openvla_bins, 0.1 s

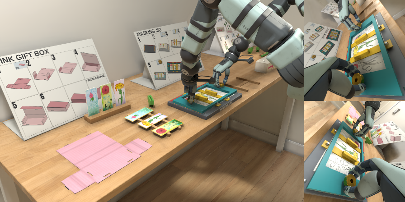R 322 -81 1294, 1 90 43, -93 16 -32, 22, tips 10 20 104, 20 54 105, 5 55 105, -8 36 47. L 163 -6 1140, 0 91 42, -15 42 -90, 22, tips 13 -21 104, 20 -54 105, 5 -56 104, -8 -37 47. Base. Camera 531, 0 -90 -43

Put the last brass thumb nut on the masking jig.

128 128 128 126 166 145 23 128 128 128 128 128 128 128 128 128 128 128 128 128 128 128 127 164 146 21 128 128 128 128 128 128 128 128 128 128 128 128 128 128 128
